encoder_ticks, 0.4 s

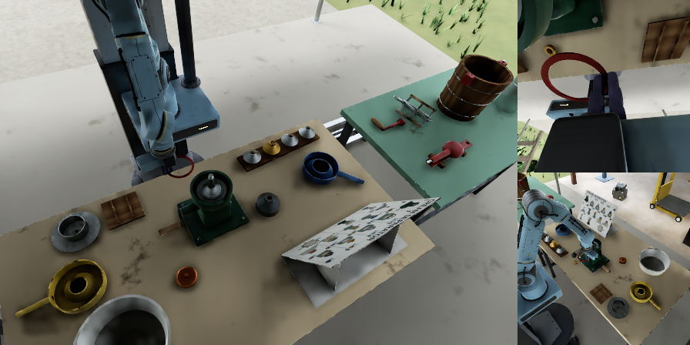R joints 23 20 12 129 -18 36 -18, 426 -86 186, 0 0 -100, 8 -100 0, 6. Torso joints 455. Base. Camera 1032 -191 973, -48 36 -80, 50 86 9
2314,2280,2188,3513,1846,2461,1839,6,455,0,0,2048

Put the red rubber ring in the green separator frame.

2288,2261,2240,3336,1795,2699,1818,0,455,0,0,2048
